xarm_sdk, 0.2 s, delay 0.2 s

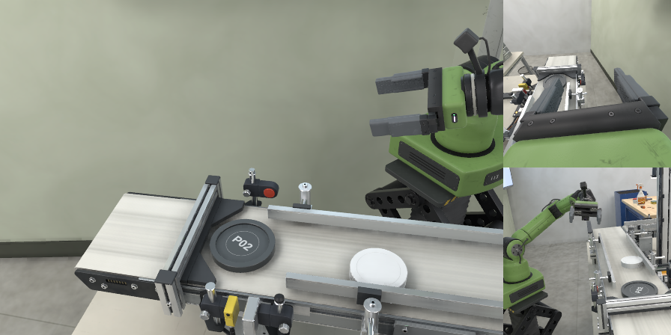R 139 -419 213, -74 -63 -25, -67 73 16, 94. Camera 614 -922 618, -70 38 -61, 52 85 -7
arm.set_servo_cartesian([138.6, -419.3, 213.0, 146.6, -72.7, -105.2])
arm.set_gripper_position(850)

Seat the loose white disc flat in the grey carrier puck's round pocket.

arm.set_servo_cartesian([171.3, -444.4, 191.1, 152.7, -66.0, -94.1])
